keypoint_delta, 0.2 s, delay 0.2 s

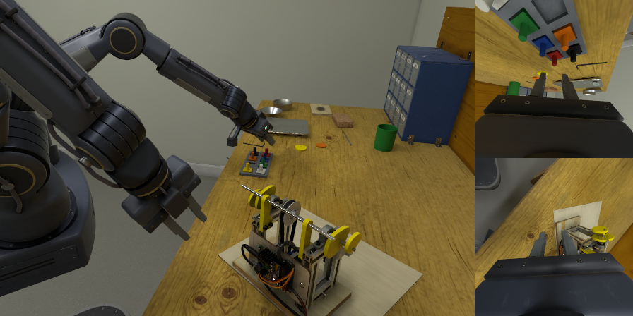R -75 357 462, 38 87 32, 65 -50 57, 32. L 102 423 996, 51 71 49, -69 0 72, 32. Camera 1308, 1 44 90, 100 -1 0

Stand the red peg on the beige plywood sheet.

R500500500 L498525500
